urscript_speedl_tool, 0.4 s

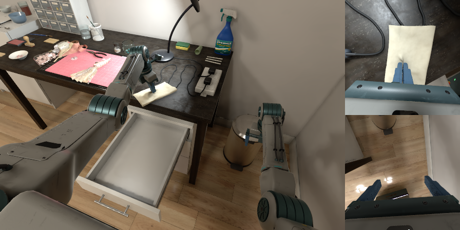R 394 701 473, 14 99 -7, 86 -16 -48, 110. L -101 606 760, 21 98 6, 58 -7 -81, 2. Head 21 46. Camera 1371, 0 72 69, 100 0 0

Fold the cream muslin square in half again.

speedl(in_tool([0.000, 0.000, 0.000, 0.00, 0.00, 0.00]), a=5) # right
rq_move(0) # right
speedl(in_tool([0.002, -0.019, -0.035, 0.00, 0.00, 0.00]), a=5) # left
rq_move(255) # left
set_head([0.00, 0.00])
